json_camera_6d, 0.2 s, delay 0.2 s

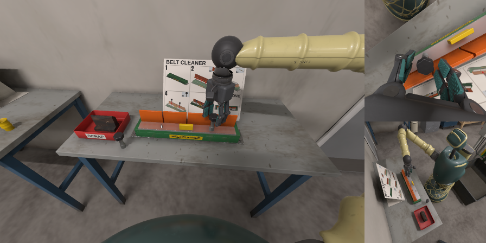R 128 -22 538, 0 75 67, -61 -53 59, 57. Camera 1286, 0 -75 -67
{"arm": {"position": [0.128, -0.022, 0.538], "rotation": [-0.793, 0.405, -0.454, -0.609, -0.528, 0.592], "gripper": 0.057}}

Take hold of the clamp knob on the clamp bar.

{"arm": {"position": [0.129, -0.021, 0.539], "rotation": [-0.070, 0.662, -0.746, -0.998, -0.047, 0.052], "gripper": 0.057}}
